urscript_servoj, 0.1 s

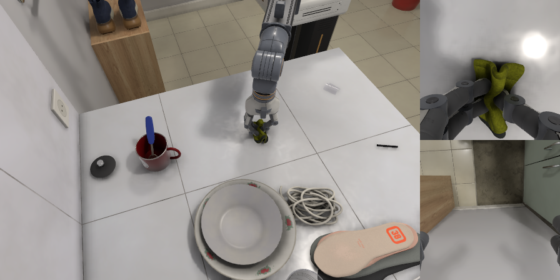R joints -20 106 261 0 -106 -70, 668 46 257, 0 0 -100, 0 100 0, 126, tips 0 -75 146, 12 74 147, -12 74 147. L joints 57 84 128 0 -84 -75, 350 621 20, 0 1 -100, -95 31 0, 1, tips 0 11 145, 12 -7 146, -12 -7 146. Torso joints 607. Camera 599 1068 696, -12 -56 -82, -96 29 -6
servoj([-0.3458, 1.8439, 0.261, -0.0030, -1.8452, -1.2258]) # right
rq_move(0) # right
set_thumb([0.000, -0.075, 0.146]) # right
set_index([0.012, 0.074, 0.147]) # right
set_middle([-0.012, 0.074, 0.147]) # right
servoj([0.9873, 1.4671, 0.128, -0.0026, -1.4678, -1.3071]) # left
rq_move(254) # left
set_thumb([0.000, 0.011, 0.145]) # left
set_index([0.012, -0.007, 0.146]) # left
set_middle([-0.012, -0.007, 0.146]) # left
set_torso([0.607])

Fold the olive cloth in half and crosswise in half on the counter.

servoj([0.9785, 1.4822, 0.130, -0.0239, -1.4962, -1.2967]) # left
rq_move(255) # left
set_thumb([0.000, -0.012, 0.133]) # left
set_index([0.012, 0.011, 0.138]) # left
set_middle([-0.012, 0.011, 0.137]) # left
